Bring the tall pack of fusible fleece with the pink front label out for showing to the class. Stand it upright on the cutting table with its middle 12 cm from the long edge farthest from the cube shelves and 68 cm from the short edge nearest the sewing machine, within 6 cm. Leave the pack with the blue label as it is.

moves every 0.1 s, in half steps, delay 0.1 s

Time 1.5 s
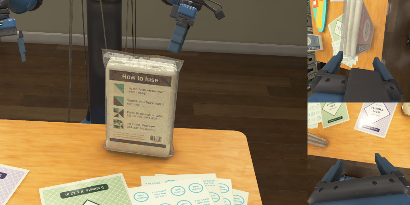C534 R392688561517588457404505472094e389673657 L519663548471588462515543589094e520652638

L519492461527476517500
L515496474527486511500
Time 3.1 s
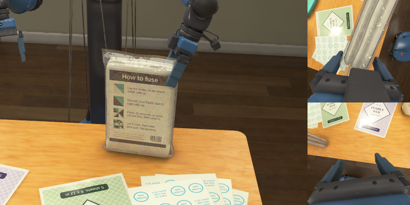C534 R392688561517588457404505472094e389673657 L515680534464591479491519598094e520629625

L492522499500500500460
L494512499500500500460
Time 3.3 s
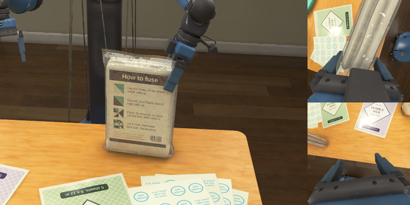C534 R392688561517588457404505472094e389673657 L514683534464591479491519598094e519628625

L496504499
L500500500500500500467
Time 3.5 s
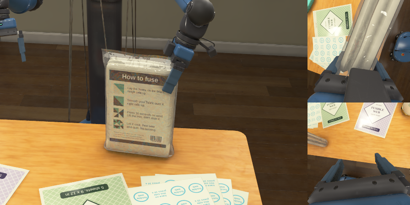C534 R392688561517588457404505472094e389673657 L514684534464591479491519598075e519628624

hold
hold
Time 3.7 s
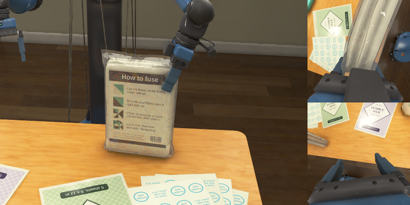C534 R392688561517588457404505472094e389673657 L514684534464591479491519598059e519627624

hold
hold
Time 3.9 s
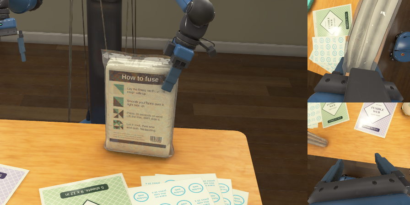C534 R392688561517588457404505472094e389673657 L514684534464591479491519598055e519627624

hold
L498488500500500502490
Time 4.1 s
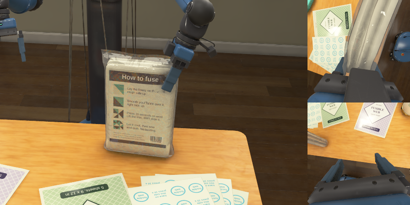C534 R392688561517588457404505472094e389673657 L514684534464591479491519598054e519627624

L498476502501500504490
L500464502503500505490
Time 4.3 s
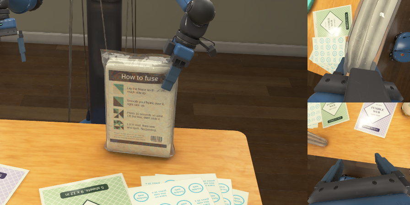C534 R392688561517588457404505472094e389673657 L513683534463591480491519598051e519627624

L499460504503500505490
L500474502502500502490
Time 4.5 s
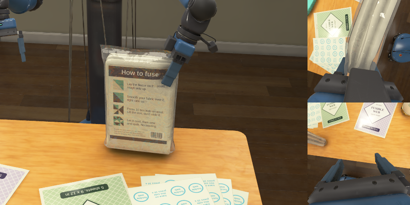C534 R392688561517588457404505472094e389673657 L513679534461590481491517598049e520625624

L500490502502500502490
L500496502500500502490
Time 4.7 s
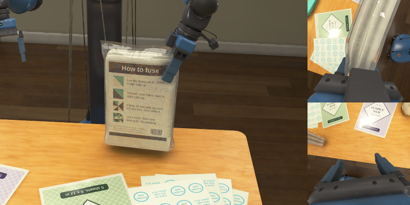C534 R392688561517588457404505472094e389673657 L513677534461590481491516598047e520624623

L500498502500500502490
L500500502500500500490
